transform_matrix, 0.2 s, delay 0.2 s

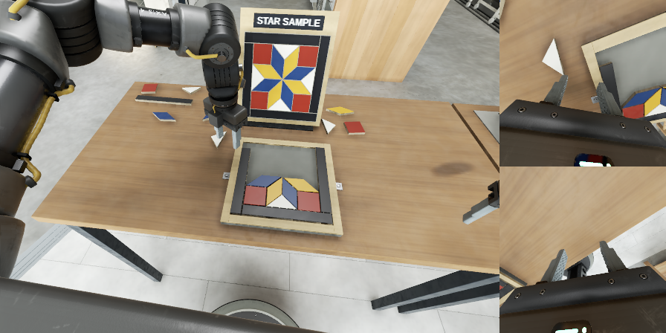R 380 -450 86, 0 1 -100, -39 -92 0, 62. L 574 137 62, -1 0 -100, -53 -85 1, 55. Base. Head 8 52. Camera 125 10 524, 61 9 -79, 14 -99 0
right matrix: 0.921 -0.390 -0.003 0.380 -0.390 -0.921 0.006 -0.450 -0.005 -0.004 -1.000 0.086; gripper: 0.062
left matrix: 0.851 -0.526 -0.010 0.574 -0.526 -0.851 -0.003 0.137 -0.007 0.008 -1.000 0.062; gripper: 0.055
base: 0.000 0.000 0.000
head: 0.140 0.907

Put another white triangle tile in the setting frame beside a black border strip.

right matrix: 0.921 -0.390 -0.003 0.380 -0.390 -0.921 0.006 -0.451 -0.005 -0.004 -1.000 0.086
left matrix: 0.966 -0.257 -0.003 0.617 -0.257 -0.966 -0.007 0.182 -0.001 0.008 -1.000 0.052
